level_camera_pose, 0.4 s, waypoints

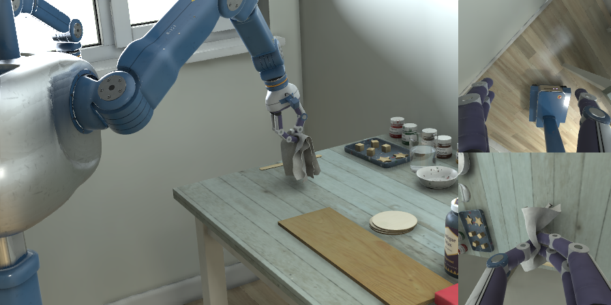R 126 617 1799, 26 96 12, -86 29 -43, 0, tips 0 -4 145, 12 11 144, -12 8 147. L -484 572 2031, 0 100 0, 95 0 -31, 126, tips 0 75 145, 12 -74 147, -12 -74 147. Camera 759, -3 34 94, 100 8 0
R531654700526596512414529457000t500500500i500500500m500500500 L379643758500600500595500469126t500500500i500500500m500500500

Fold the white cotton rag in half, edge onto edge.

R541659705511599506411513456000t500519488i500492497m500479490
